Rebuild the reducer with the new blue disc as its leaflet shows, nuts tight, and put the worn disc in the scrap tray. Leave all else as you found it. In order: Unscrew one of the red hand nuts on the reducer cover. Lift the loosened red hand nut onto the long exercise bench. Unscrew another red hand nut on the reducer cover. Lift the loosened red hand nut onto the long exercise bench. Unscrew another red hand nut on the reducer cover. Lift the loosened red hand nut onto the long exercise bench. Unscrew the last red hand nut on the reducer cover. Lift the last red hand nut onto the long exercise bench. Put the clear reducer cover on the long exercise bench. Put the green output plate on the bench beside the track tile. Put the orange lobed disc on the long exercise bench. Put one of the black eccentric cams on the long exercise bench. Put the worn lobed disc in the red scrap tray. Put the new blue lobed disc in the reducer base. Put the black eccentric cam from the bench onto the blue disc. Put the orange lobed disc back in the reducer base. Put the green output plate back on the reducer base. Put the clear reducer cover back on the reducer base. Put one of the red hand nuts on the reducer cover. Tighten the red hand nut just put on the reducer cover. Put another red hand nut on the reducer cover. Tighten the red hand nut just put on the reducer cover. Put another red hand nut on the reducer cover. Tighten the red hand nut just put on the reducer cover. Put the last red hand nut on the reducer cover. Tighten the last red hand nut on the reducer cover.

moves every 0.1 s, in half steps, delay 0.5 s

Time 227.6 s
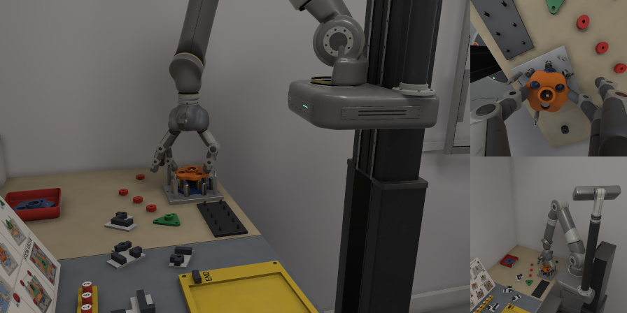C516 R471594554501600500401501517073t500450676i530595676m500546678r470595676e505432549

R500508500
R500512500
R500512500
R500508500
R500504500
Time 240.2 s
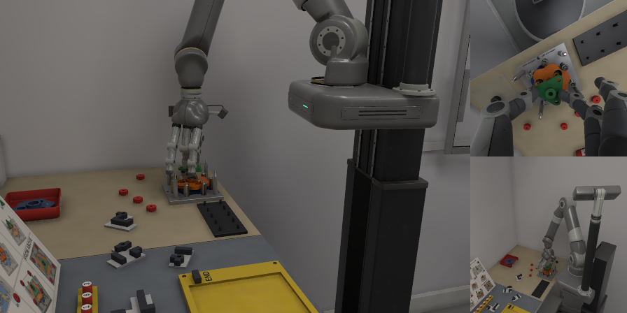C516 R472591557500600500478500402037t500469676i530594676m500529678r470600675e511431562

R500512500
R500512500
R500510500
R500508500
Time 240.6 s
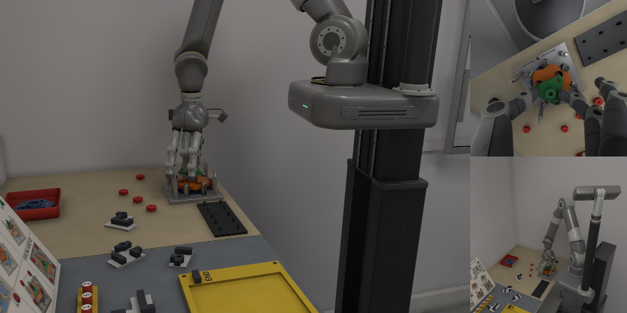C516 R472594557500600500478500402037t500469676i530594676m500529678r470600675e509433562

R500506500
hold
hold
Ri500501500r500499500
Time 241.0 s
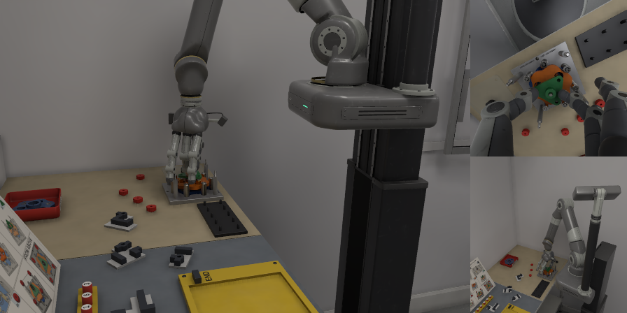C516 R472596557500600500478500403037t500469676i530594676m500529678r470600675e506435562

Rt500506498i500508497m500489496r500506496
R500498500t500499499i500520489m500499498r500515491
Rt500494500i500522487m500506500r500519488
R500498500t500494500i500519487m500507500r500516489
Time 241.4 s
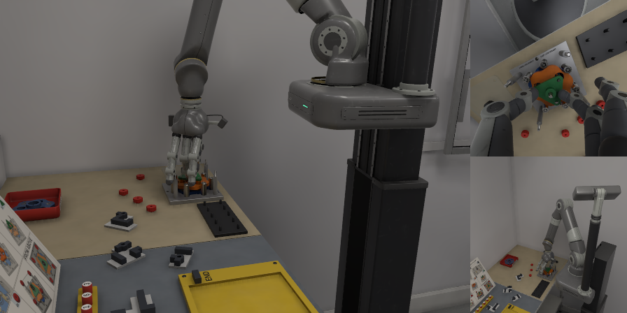C516 R472597557500600500478500402037t500469676i530594676m500529678r470600675e505435562

R500494500i500514489r500511491
R500484500r500508493
R500472500m500501500
R500452503500502500500
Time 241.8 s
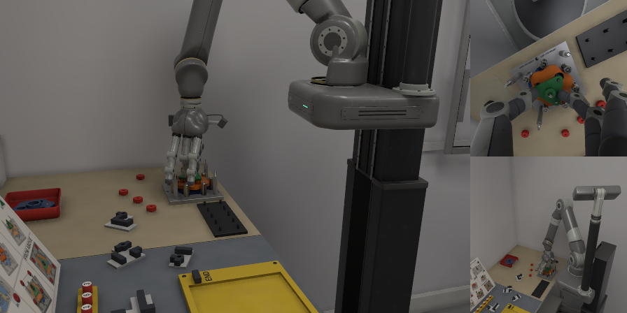C516 R472597557500600500478500402038t500468676i530607670m500529677r470609669e505435562

R501440507500506500500
R497448524500516500500
R491466545499528498500
R482484571499546498500
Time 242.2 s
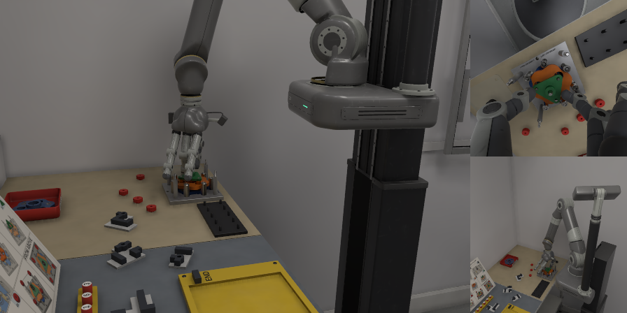C516 R472595557500600500478500403049t500463676i530624658m500536678r470621660e507434562

R479496592499562498500
R479502601500568500500
R477502602500568500500
R479510601500568500500
